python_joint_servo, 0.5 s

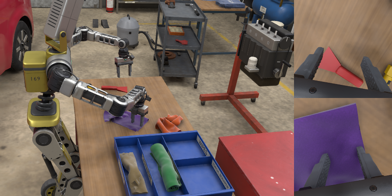R joints 67 19 -87 77 70 -81 13, 478 -67 14, 0 0 -100, 72 -70 0, 50. L joints 83 63 -86 98 93 -80 -41, 458 294 153, 4 -17 -99, -97 -26 0, 70. Torso joints 434. Base. Camera 67 -1705 1130, 23 84 -49, 97 -23 7
right.servo_j([1.172, 0.329, -1.524, 1.339, 1.218, -1.407, 0.233])
right.gripper.move(0.050)
left.servo_j([1.449, 1.096, -1.508, 1.708, 1.626, -1.405, -0.712])
left.gripper.move(0.070)
torso.move(0.434)
base.move(0.000, 0.000, 0.000)

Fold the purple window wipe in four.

right.servo_j([1.165, 0.330, -1.529, 1.355, 1.204, -1.401, 0.251])
right.gripper.move(0.037)
left.servo_j([1.450, 1.095, -1.508, 1.706, 1.627, -1.406, -0.713])
